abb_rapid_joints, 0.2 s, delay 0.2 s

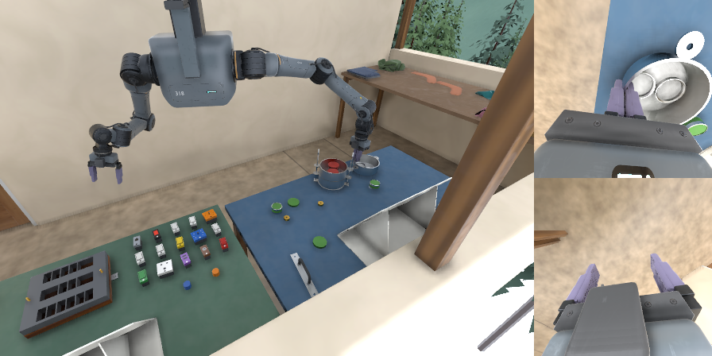R joints -33 16 13 139 51 -103 -51, 249 -427 150, 17 -18 -97, -1 -98 18, 94. L joints 110 115 -145 58 -54 11 -19, 24 782 38, 0 0 -100, 87 49 0, 7. Torso joints 507. Base. Camera 1213 240 835, -80 3 -60, 6 100 -3
T_ROB_R: MoveAbsJ [-32.7,15.5,12.7,139.0,51.1,-102.6,-50.5], vmax, fine, tool0;
T_ROB_R: g_MoveTo 94.0;
T_ROB_L: MoveAbsJ [110.1,114.7,-145.4,58.4,-53.7,11.1,-19.2], vmax, fine, tool0;
T_ROB_L: g_MoveTo 6.9;
Set_torso [507.2];
Set_base [0.0,0.0,0.0];

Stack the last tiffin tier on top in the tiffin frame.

T_ROB_R: MoveAbsJ [-32.7,15.4,12.7,138.9,51.2,-102.5,-50.7], vmax, fine, tool0;
T_ROB_L: MoveAbsJ [91.7,121.2,-120.8,74.6,-61.5,6.6,-29.4], vmax, fine, tool0;
T_ROB_L: g_MoveTo 0.0;
Set_base [0.1,0.0,0.0];
